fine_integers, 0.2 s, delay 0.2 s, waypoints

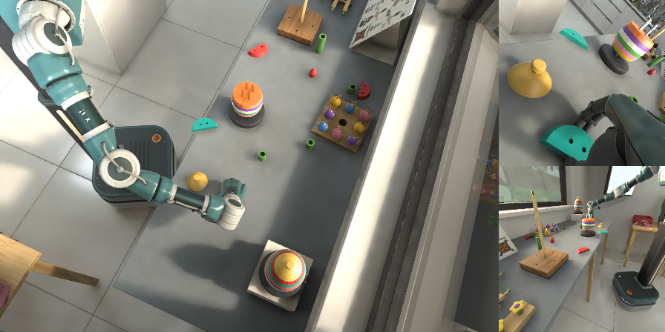R 478 -422 817, 0 2 -100, 16 99 2, 41, tips 15 18 124, 24 74 125, 6 74 125, -10 41 59, -22 41 53. Base. Camera 471 -813 2061, 7 37 -93, 100 -8 4
47848,-42201,81727,-2479,-31306,-297,4103,1500,1795,12418,2369,7403,12528,649,7392,12518,-998,4099,5912,-2178,4087,5348,0,0,0

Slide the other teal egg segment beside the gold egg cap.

47570,-38832,81723,1266,-31426,-272,2746,1513,2348,12348,2348,7185,12473,644,7089,12453,-1002,4111,5901,-2159,4088,5337,-43,21,-3
